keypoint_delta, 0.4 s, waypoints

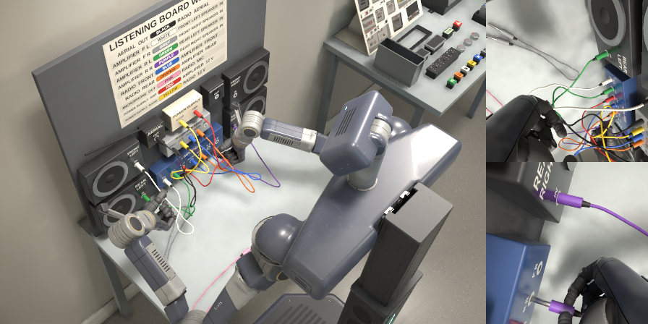R -63 1476 1177, -80 58 -16, 48 77 42, 2, tips 18 34 106, 19 56 108, 7 45 62, -10 43 55, -22 42 50. L -189 1283 878, 46 5 89, 7 -100 2, 12, tips 18 -28 106, 18 -67 108, 7 -44 74, -10 -40 66, -21 -39 59. Base. Camera 1571, 2 79 62, 100 -2 0

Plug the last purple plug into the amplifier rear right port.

R486499515501502502497495498t501510495i502489494m500499501r500500500l501499500 L500499500500506500500497500t500500500i500500499m500500499r500499500l500500500 B500500500
